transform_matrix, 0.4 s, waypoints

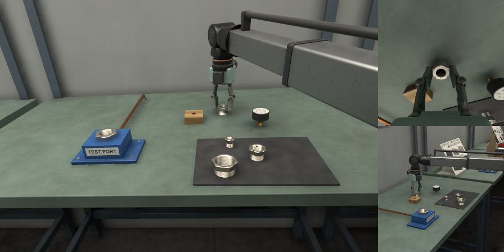R 399 -826 30, 0 0 -100, -91 41 0, 39. Base. Camera 443 -16 354, 8 -89 -44, -100 -6 -6
matrix: -0.407 -0.913 0.000 0.399 -0.913 0.407 0.001 -0.826 -0.001 0.001 -1.000 0.030; gripper: 0.039
base: 0.000 0.000 0.000

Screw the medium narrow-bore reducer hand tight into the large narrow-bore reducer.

matrix: -0.395 -0.919 0.000 0.400 -0.919 0.395 0.001 -0.825 -0.001 0.001 -1.000 0.055; gripper: 0.000
